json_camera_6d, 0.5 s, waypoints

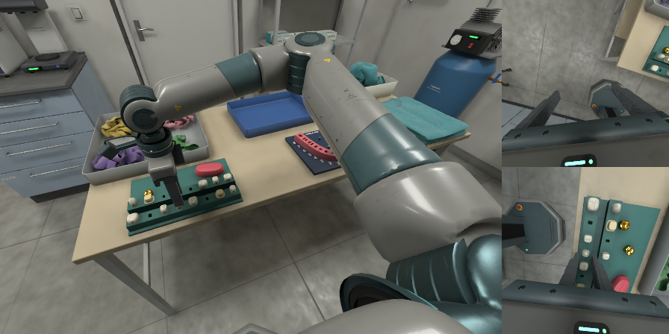R -199 80 550, 0 72 69, -36 -65 67, 29. L -552 138 223, 0 72 69, 68 -50 53, 128. Base. Head -28 44. Camera 520, 0 -72 -69
{"right": {"position": [-0.199, 0.080, 0.550], "rotation": [-0.934, 0.244, -0.260, -0.357, -0.650, 0.671], "gripper": 0.029}, "left": {"position": [-0.552, 0.138, 0.223], "rotation": [-0.731, -0.472, 0.493, 0.683, -0.504, 0.529], "gripper": 0.128}, "base": [0.000, 0.000, 0.000], "head": [-0.481, 0.764]}

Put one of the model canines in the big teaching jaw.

{"right": {"position": [-0.202, 0.101, 0.569], "rotation": [-0.934, 0.245, -0.260, -0.357, -0.650, 0.671], "gripper": 0.029}, "left": {"position": [-0.552, 0.138, 0.223], "rotation": [-0.731, -0.472, 0.493, 0.683, -0.504, 0.529], "gripper": 0.128}, "base": [0.000, 0.000, 0.000], "head": [-0.480, 0.763]}
